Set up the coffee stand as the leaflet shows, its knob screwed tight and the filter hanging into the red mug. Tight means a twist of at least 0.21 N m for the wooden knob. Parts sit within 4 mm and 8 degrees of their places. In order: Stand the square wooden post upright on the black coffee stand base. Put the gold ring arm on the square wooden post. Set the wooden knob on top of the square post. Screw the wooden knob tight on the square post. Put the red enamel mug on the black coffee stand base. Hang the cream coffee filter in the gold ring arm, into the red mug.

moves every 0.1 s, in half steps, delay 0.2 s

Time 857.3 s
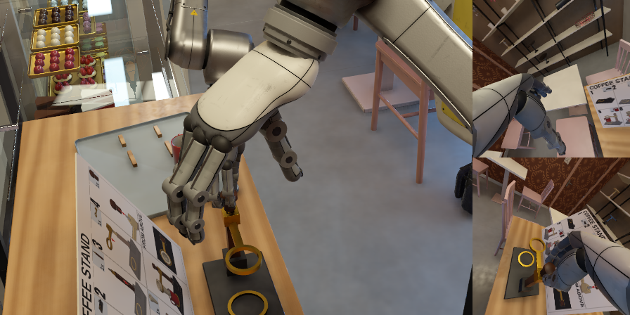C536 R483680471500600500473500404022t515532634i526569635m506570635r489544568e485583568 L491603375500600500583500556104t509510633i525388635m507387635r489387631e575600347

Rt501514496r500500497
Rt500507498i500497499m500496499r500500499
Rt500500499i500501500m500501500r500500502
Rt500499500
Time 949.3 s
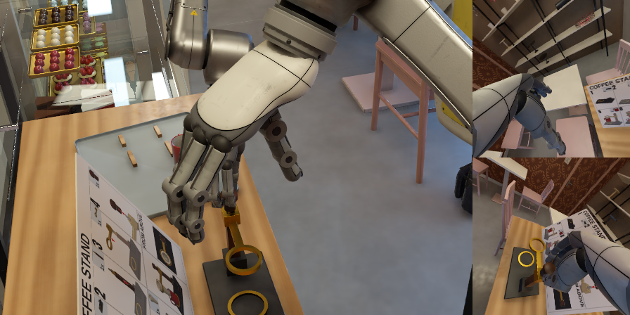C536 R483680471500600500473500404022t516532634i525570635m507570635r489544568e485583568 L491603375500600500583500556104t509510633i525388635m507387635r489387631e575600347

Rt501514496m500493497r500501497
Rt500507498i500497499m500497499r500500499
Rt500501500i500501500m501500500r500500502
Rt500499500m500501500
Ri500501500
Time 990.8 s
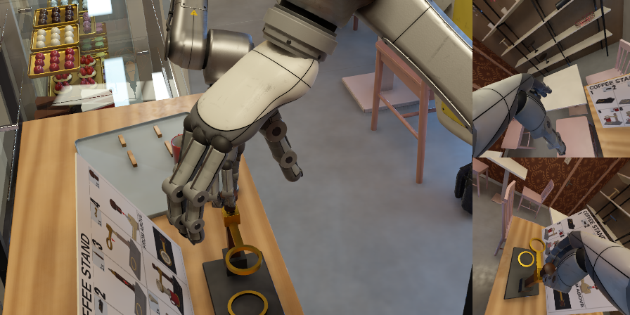C536 R483680471500600500473500404022t515531633i525569634m507570635r489544565e485583568 L491603375500600500583500556104t509510633i525388635m507387635r489387631e575600347

Rt500501500i500500501m500499500r500500502
Rt500499500i500501500m500501500
hold
Rt500500499i500501500m500501500
Rt500499500i500502500m500501500
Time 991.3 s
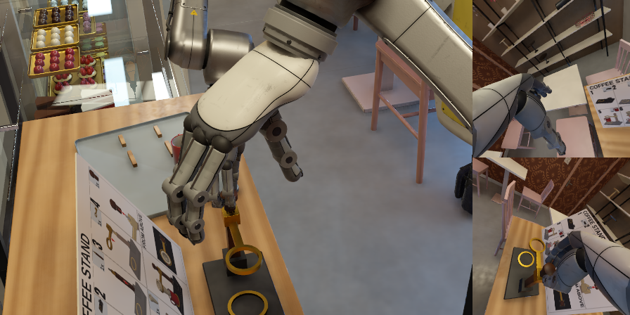C536 R483680471500600500473500404026t515529633i525571635m507571635r489544566e485583568 L491603374500600500583500556104t509510633i525388635m507387635r489387631e575600347

Rt500497500i500504500m500504500
Ri500502500
Ri500502500m500504500r500500501
Rt500499500i500502500r500499503
Rt500499500r500499504
Ri500502500r500500504
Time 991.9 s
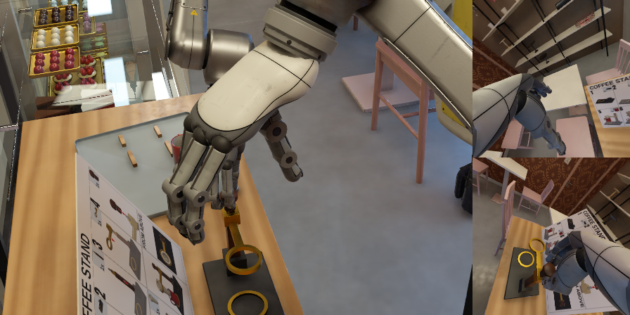C536 R483680471500600500473500404032t515526634i525574635m507576635r489544566e485583568 L491603374500600500583500556104t509510633i525388635m507387635r489387631e575600347

hold
hold
Rt500502501i500498501m500497501r500500501
Rt500503501i500497501m500496501
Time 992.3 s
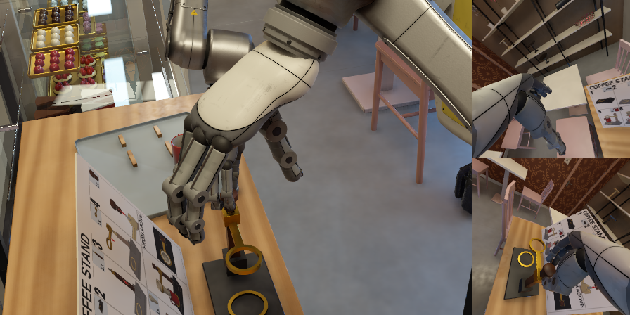C536 R483680471500600500473500404034t515526634i525576635m507576635r489544571e485583568 L491603374500600500583500556104t509510633i525388635m507387635r489387631e575600347

Rt501504500i500496500m500495500
Rt501505500i500494500m500495499
Rt500503499i500498499m500498499
Rt501510498i500495499m500495498r500500498
Rt502519494i499492497m500491496r500500497
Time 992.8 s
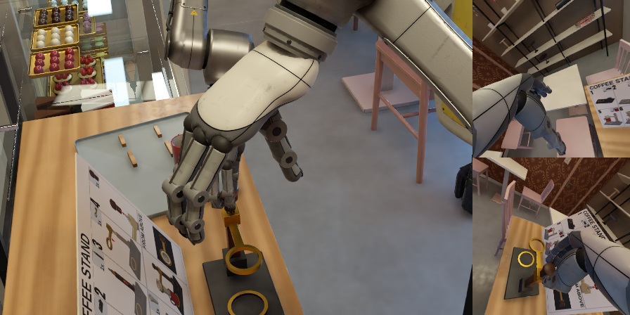C536 R483680471500600500473500404026t515529634i525571636m507571635r489544571e485583568 L491603375500600500583500556104t509510633i525388635m507387635r489387631e575600347

Rt502523493i499490497m500489496r500500497
Rt502522493r500500497
Rt502522493i498490497m499489496r500500497
Rt502522493r500500497
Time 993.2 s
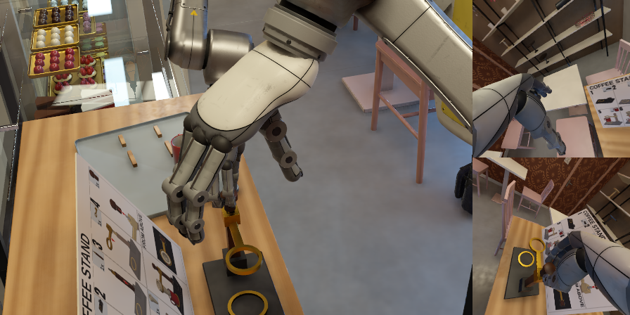C536 R483680471500600500473500404022t516532634i526569635m507570635r489544569e485583568 L491603375500600500583500556104t509510633i525388635m507387635r489387631e575600347

Rt502521493r500500497
Rt501520494i499491498m500490497r500501497
Rt501510497i500495499m500495498r500500499
Rt500501500i500500499m501500500r500500502
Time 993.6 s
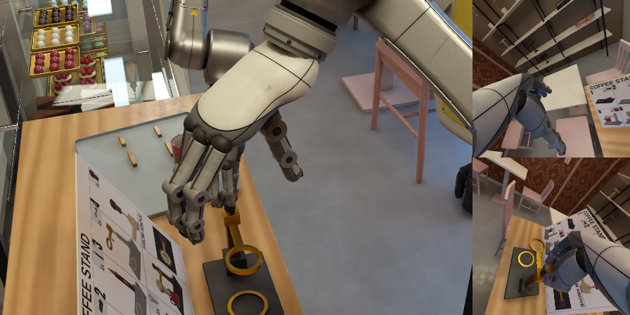C536 R483680471500600500473500404022t515532634i525569635m506569635r489544564e485583568 L491603375500600500583500556104t509510633i525388635m507387635r489387631e575600347

Rt500499500i500501500m500501500
hold
Rt500500499i500501500m500501499
Rt500500499i500501500m500501500
Rt499497500i500504500m500505500
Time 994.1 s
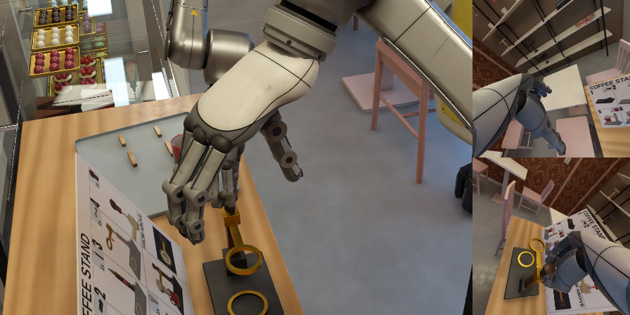C536 R483680471500600500473500404026t515529634i526571635m506571635r489544566e485583568 L491603374500600500583500556104t509510633i525388635m507387635r489387631e575600347

Rt499496500
Rm500503500
Ri500502500m500501500r500500502
Rm500501500r500499504
Ri500502500
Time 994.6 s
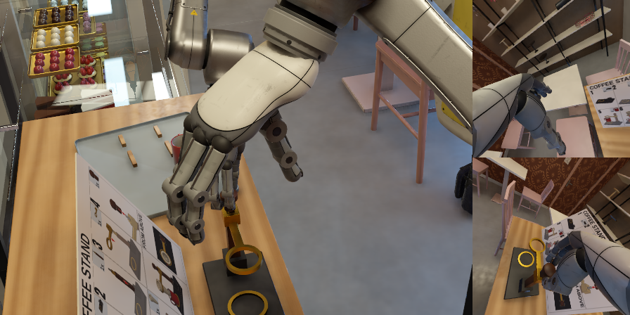C536 R483680471500600500473500404034t514525634i526574635m506576635r489544566e485583568 L491603374500600500583500556104t509510633i525388635m507387635r489387631e575600347

Rr500500503
hold
Rt500502500i500497500m500497500
Rt500503500m500495500r500500501
Ri500496500
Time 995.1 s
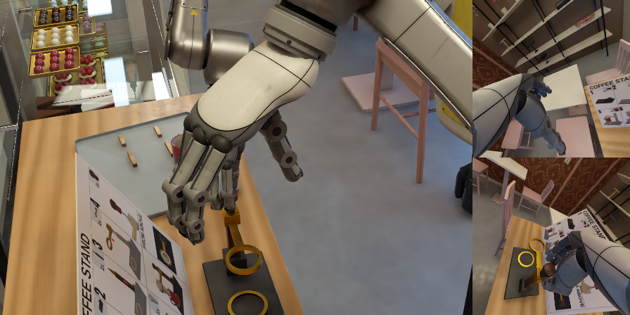C536 R483680471500600500473500404035t514525634i526576635m506576635r489544571e485583568 L491603374500600500583500556104t509510633i525388635m507387635r489387631e575600347

Rt500503500i500496500m501495500
hold
Rt500502500i500497500
Rt500501500i499500500
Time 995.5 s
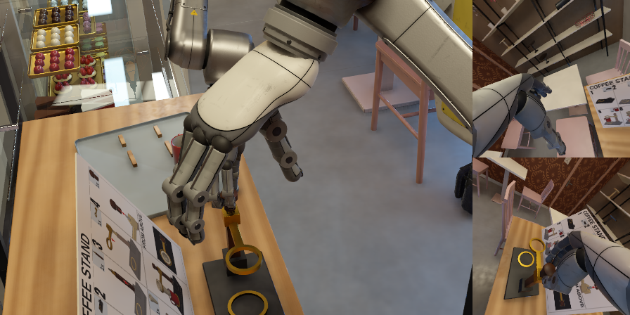C536 R483680471500600500473500404026t515528634i526570635m507570635r489543572e485583568 L491603374500600500583500556104t509510633i525388635m507387635r489387631e575600347

Rt500507498i499498499m499496498r500500498
Rt501510498i499497499m499495498r500500497
Rt500509498r500500497
Rt501511498i500495499m500494498r500500497
Rt501513497i500494499m500492498r500500497
Rt501514496i499493498m500492497r500500497
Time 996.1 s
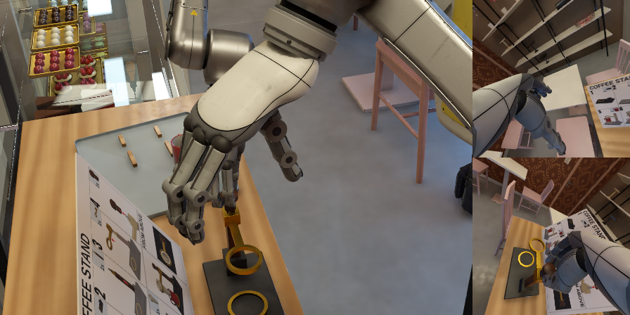C536 R483680471500600500473500404023t515530633i525569635m506569635r489543568e485583568 L491603375500600500583500556104t509510633i525388635m507387635r489387631e575600347

Rt501515496i499493498m500491497r500500497
Rt501515496i499493498r500501497
Rt500508498i500497499m500496498r500500499
Rt500499500i500501500m499500500r500500502
